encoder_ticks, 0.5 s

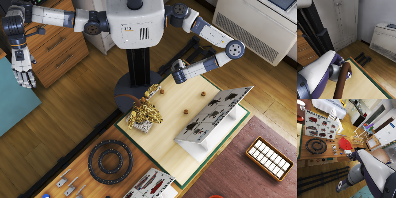R joints 12 108 28 96 107 -90 15, 416 -466 520, 0 0 -100, 100 0 0, 96, tips 15 -12 123, 21 106 124, 4 106 125, -13 107 122, -28 104 102. L joints 83 53 -125 129 -78 83 103, 185 274 49, -18 47 -86, 94 35 -1, 4, tips 15 -33 124, 16 -58 125, 6 -44 66, -10 -40 59, -21 -41 53. Torso joints 745. Base. Camera 1119 -25 1636, -43 3 -90, 10 99 -1
2180,3282,2372,3144,3263,1024,2216,96,15,-12,123,21,106,124,4,106,125,-13,107,122,-28,104,102,2988,2646,627,3521,1165,2992,3220,4,15,-33,124,16,-58,125,6,-44,66,-10,-40,59,-21,-41,53,745,0,0,2048

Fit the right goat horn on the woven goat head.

2181,3282,2372,3144,3263,1024,2215,96,15,-12,123,21,106,124,4,106,125,-13,107,122,-28,104,102,3044,2669,659,3574,1220,3040,3239,0,18,-56,114,21,-35,115,6,-45,63,-10,-41,57,-21,-42,51,745,0,0,2048
